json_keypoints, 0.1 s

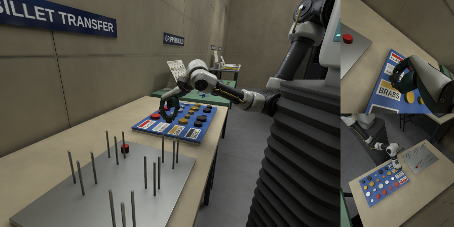R 494 -277 78, 1 1 -100, 78 -63 0, 19, tips 14 29 124, 25 63 126, 6 63 125, -10 42 56, -22 42 51. Base. Camera 613 395 339, -17 -93 -34, -99 17 3
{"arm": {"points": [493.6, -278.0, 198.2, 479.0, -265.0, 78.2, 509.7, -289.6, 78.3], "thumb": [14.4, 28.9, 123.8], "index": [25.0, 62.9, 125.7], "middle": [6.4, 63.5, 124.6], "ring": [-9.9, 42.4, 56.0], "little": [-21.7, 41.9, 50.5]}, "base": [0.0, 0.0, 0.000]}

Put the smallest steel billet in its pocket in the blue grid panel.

{"arm": {"points": [446.1, -314.6, 199.8, 437.4, -305.8, 79.8, 454.4, -323.4, 79.8], "thumb": [18.4, 50.9, 116.3], "index": [21.9, 48.2, 120.7], "middle": [5.8, 55.0, 121.1], "ring": [-10.1, 42.8, 55.5], "little": [-21.2, 41.5, 51.0]}}
